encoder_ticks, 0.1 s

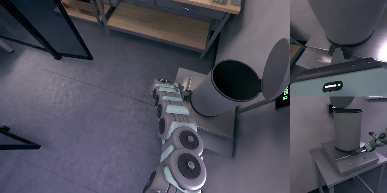R joints 43 22 -16 -8 -79 -22 -46, 597 -382 137, -4 -78 -62, -100 5 0, 0. Torso joints 445. Base. Camera 276 -9 1028, 37 -6 -93, -17 -99 0
2532,2300,1863,1960,1153,1800,1529,0,445,0,0,2048

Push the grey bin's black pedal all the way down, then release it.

2553,2321,1840,1939,1181,1801,1565,40,445,0,0,2048
